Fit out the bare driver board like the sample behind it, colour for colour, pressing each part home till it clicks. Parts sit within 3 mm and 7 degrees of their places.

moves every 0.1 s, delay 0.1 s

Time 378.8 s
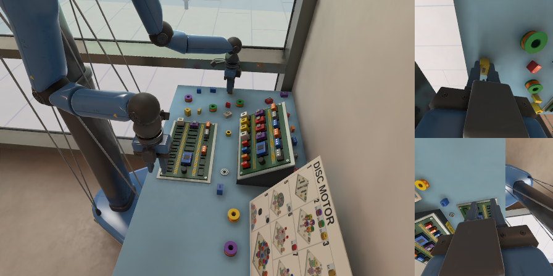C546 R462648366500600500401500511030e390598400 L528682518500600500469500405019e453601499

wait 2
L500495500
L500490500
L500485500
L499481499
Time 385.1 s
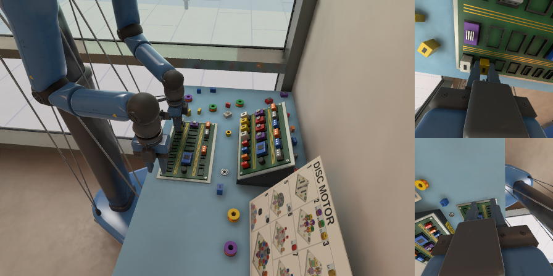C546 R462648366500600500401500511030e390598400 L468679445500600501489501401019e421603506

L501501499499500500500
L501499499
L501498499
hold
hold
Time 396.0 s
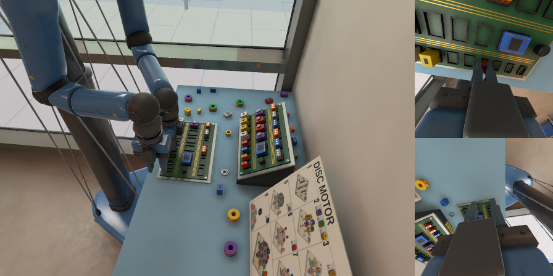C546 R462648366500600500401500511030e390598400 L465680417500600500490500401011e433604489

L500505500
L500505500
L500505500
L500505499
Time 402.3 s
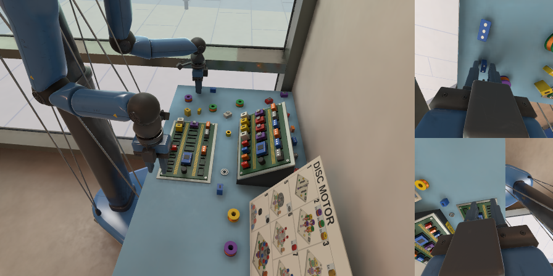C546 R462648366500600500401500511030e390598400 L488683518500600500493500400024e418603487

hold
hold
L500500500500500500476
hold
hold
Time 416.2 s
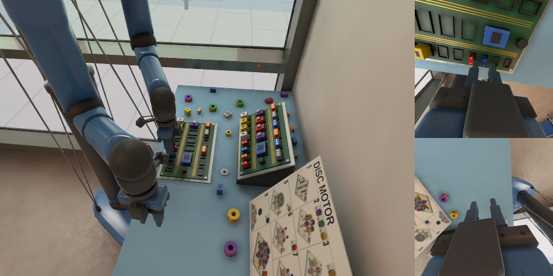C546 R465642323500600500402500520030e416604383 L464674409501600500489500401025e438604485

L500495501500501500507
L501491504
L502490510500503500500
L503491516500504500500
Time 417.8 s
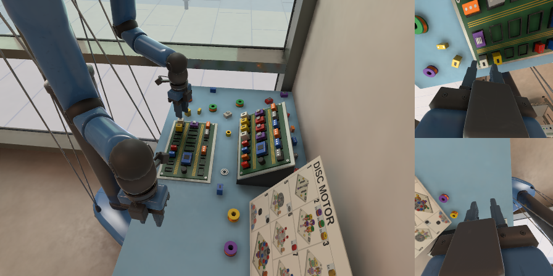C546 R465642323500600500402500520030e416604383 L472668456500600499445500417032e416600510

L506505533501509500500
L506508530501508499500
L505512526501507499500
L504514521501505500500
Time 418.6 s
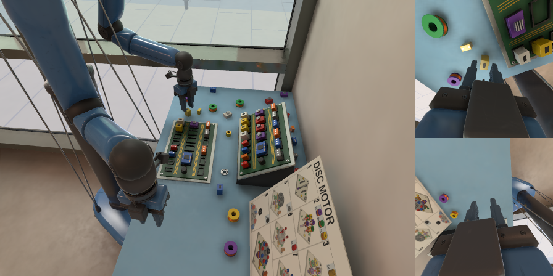C546 R465642323500600500402500520030e416604383 L476678475500600500430500429032e403598503

L500509500
L500507500
hold
L499501500
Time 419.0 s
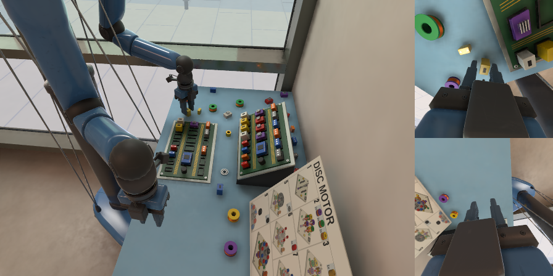C546 R465642323500600500402500520030e416604383 L476682475500600500430500429032e405598502

hold
hold
L500500500500500500468
hold
hold
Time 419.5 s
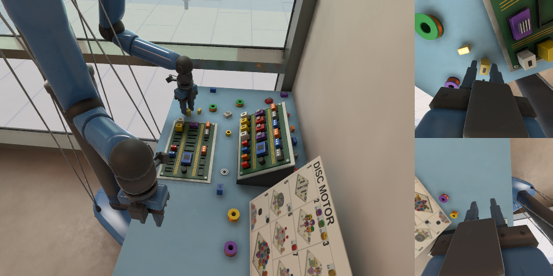C546 R465642323500600500402500520030e416604383 L476682475500600500430500429031e405598502

hold
hold
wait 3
L500495500
L500489500
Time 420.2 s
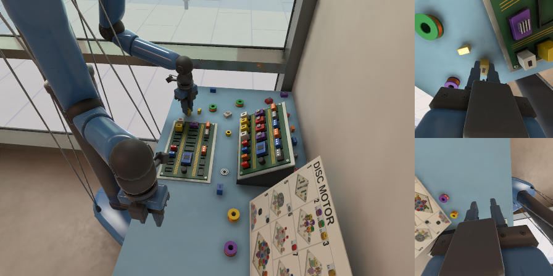C546 R465642323500600500402500520030e416604383 L476682475500600500430500429019e405598502

L499484500
L500481500
L500477496500497500500
L498474490500493500500
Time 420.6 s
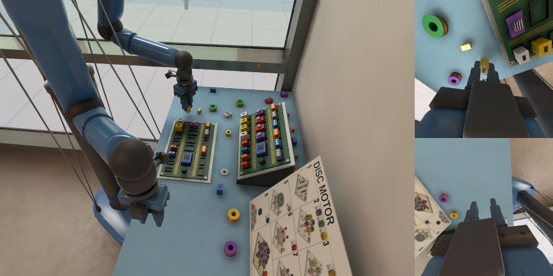C546 R465642323500600500402500520030e416604383 L476676475501600500430500429019e403597503

L495478479500489500500
L492485470500486500500
L492492465500485501500
L493496464499484501500
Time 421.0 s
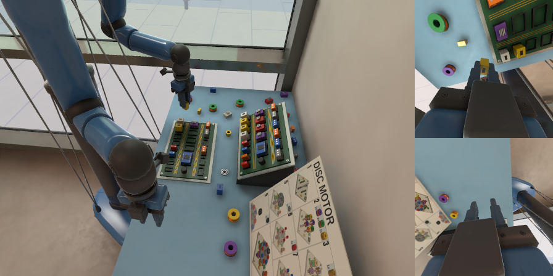C546 R465642323500600500402500520030e416604383 L474666467501600501442501419019e406597509

L494498464499483500500
L494500466499484500500
L494502469499485501500
L495504471499486501500
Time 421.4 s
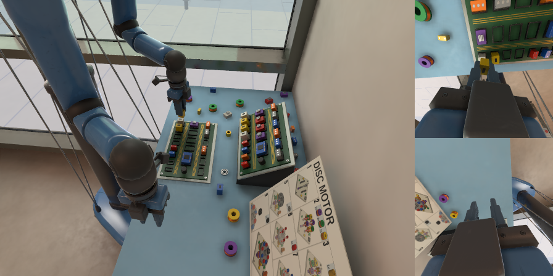C546 R465642323500600500402500520030e416604383 L471665451501600500463501407019e417600511

L494506474500488500500
L494509477500490500500
L495511482499492500500
L497513488499494500500
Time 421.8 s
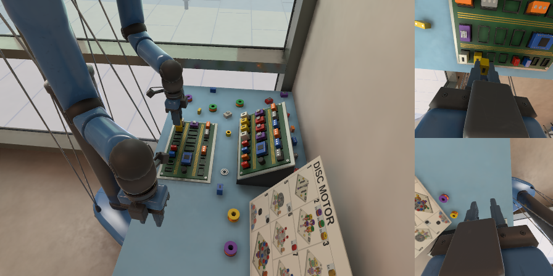C546 R465642323500600500402500520030e416604383 L468668440501600501481501402019e425602507

L498513494500496500500
L499513497500497500500
L500511499
L500507500
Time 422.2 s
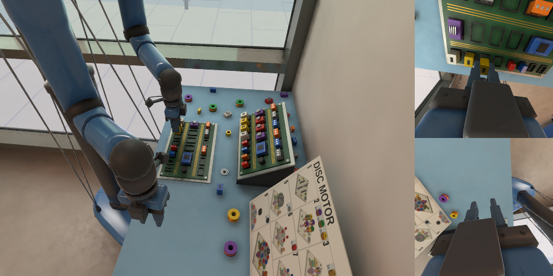C546 R465642323500600500402500520030e416604383 L467674436501600500489500401019e427603504

L500503501
hold
L500500500
hold
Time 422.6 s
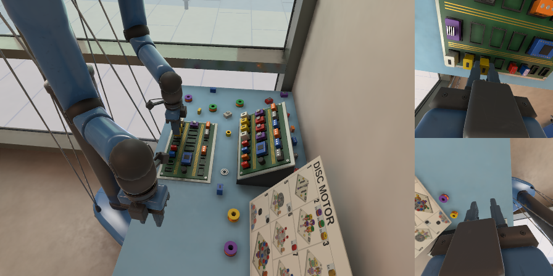C546 R465642323500600500402500520030e416604383 L468676436501600500489500401019e428603504

hold
L499502499
L499503498
L500503498
L500503499
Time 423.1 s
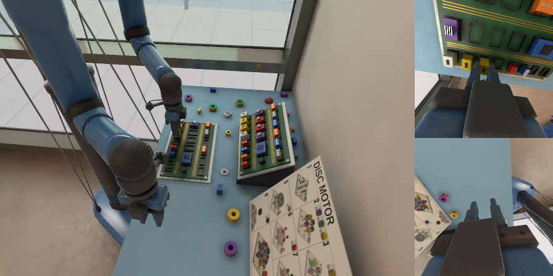C546 R465642323500600500402500520030e416604383 L467677436501600500489500401019e428603504

L500503499
hold
L499503499
hold
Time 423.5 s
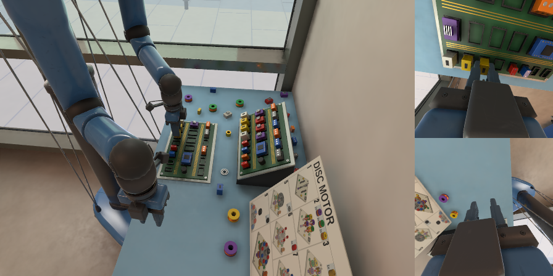C546 R465642323500600500402500520030e416604383 L467678436501600501489501401019e428603503

hold
hold
L500503499
L500504499
L500504499
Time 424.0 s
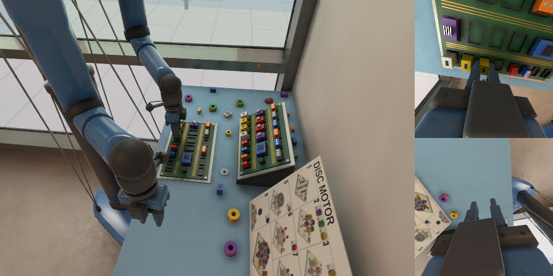C546 R465642323500600500402500520030e416604383 L467678436501600501489501401019e428603503

L500505499
L500505499
L500504499
L500505499
hold
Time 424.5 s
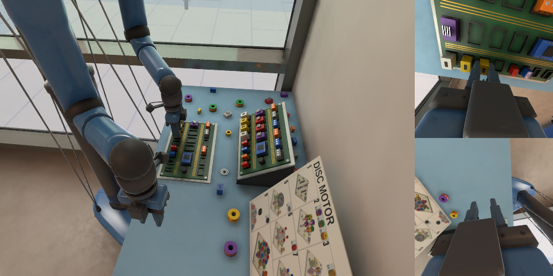C546 R465642323500600500402500520030e416604383 L467679436501600501489501401019e428603503

hold
L500506499
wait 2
L500505499
L500504499
L500503499
L500502499
L500501499
L500500500
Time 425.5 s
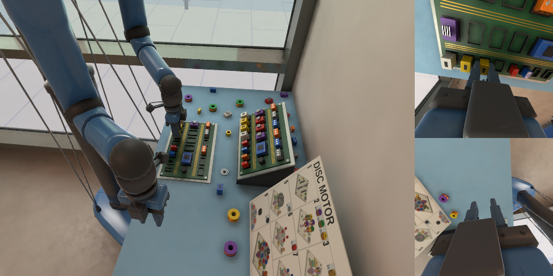C546 R465642323500600500402500520030e416604383 L467679436501600501489501401019e428603503

L500499500
hold
L500498499
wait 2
L500498499499500500515
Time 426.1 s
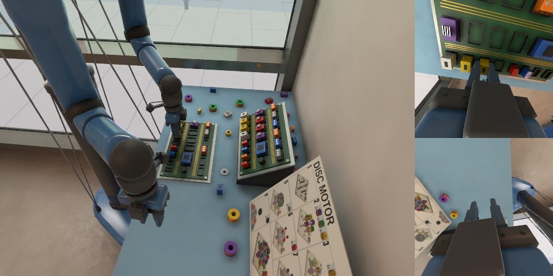C546 R465642323500600500402500520030e416604383 L467679436501600500489501401019e428603503

L500498500499500500506
L500498500500500500500
L499500500
L499501500
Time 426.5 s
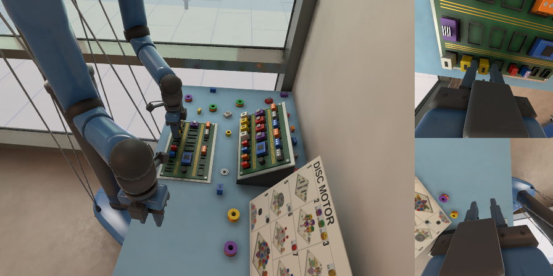C546 R465642323500600500402500520030e416604383 L467678436501600500489500401034e428603504

hold
hold
hold
hold
L500495500
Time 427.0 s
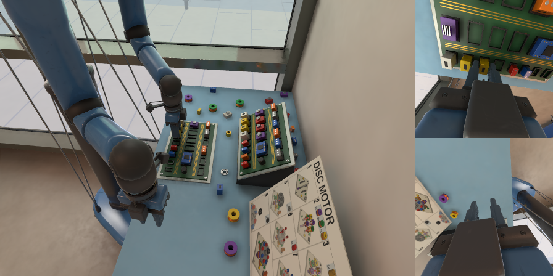C546 R465642323500600500402500520030e416604383 L467679436500600500489500401025e428603503

L500490500
L500485501
L501481503
L504481510
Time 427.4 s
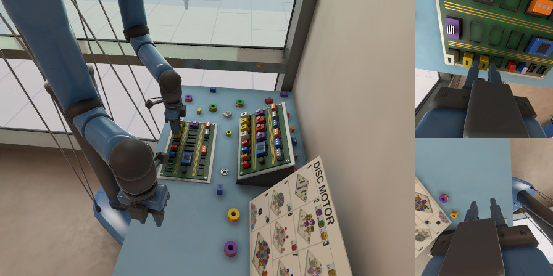C546 R465642323500600500402500520030e416604383 L467674436501600500489500401025e428603504

L508484518
L512489526
L514494533
L517496536500501500500
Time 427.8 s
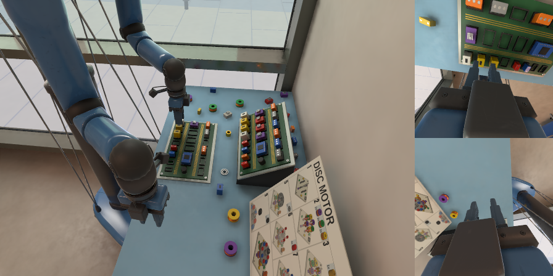C546 R465642323500600500402500520030e416604383 L471667445500600500489500401025e423602507

L518498536
L517499535
L517500535
L517501536
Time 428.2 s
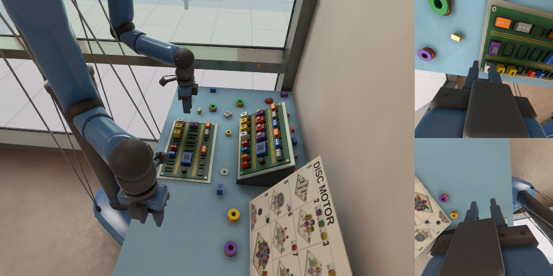C546 R465642323500600500402500520030e416604383 L479666461500600499488499401025e414600506

L517501537501501499500
L517501536
L517501536
L517500536
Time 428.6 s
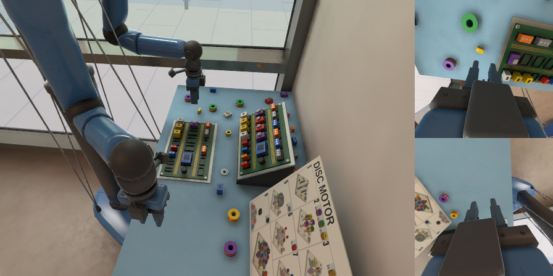C546 R465642323500600500402500520030e416604383 L486667477500600499487499401025e409600499

L517500537
L518499537501501500500
L518499536
L517501536
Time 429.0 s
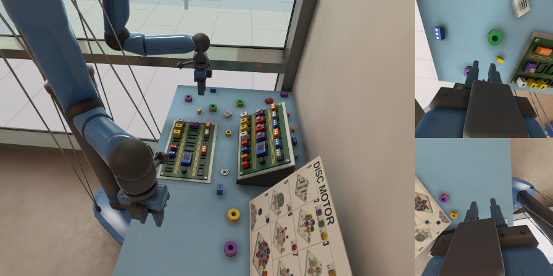C546 R465642323500600500402500520030e416604383 L493666493500600499487499401025e413601490

L516502537
L516503535
L515505533
L514509529
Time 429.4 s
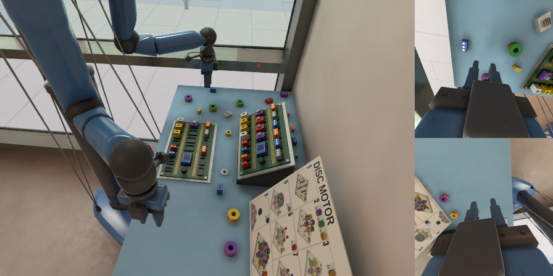C546 R465642323500600500402500520030e416604383 L500668508500600499486499401025e422603487

L513512525500501500500
L510514520
L507516515
L505518509
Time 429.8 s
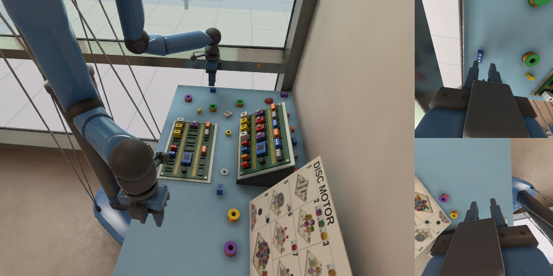C546 R465642323500600500402500520030e416604383 L505673518500600499486499401025e431604489

L502518505
L500515502
L499512500
L500510500
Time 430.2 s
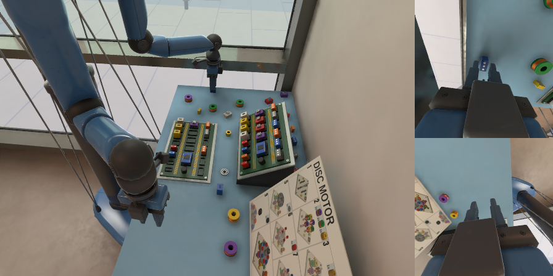C546 R465642323500600500402500520030e416604383 L506681520500600499486499401025e434604490

L500507500
L500504500
hold
hold
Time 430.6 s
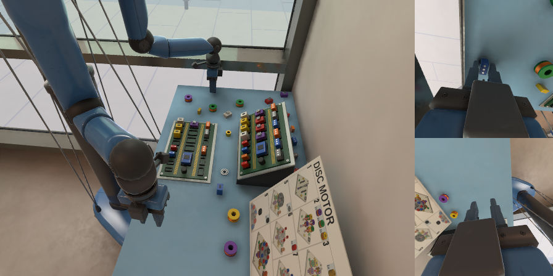C546 R465642323500600500402500520030e416604383 L506684520500600499486499401025e435604490

hold
L500499499500500500475
hold
L499500500
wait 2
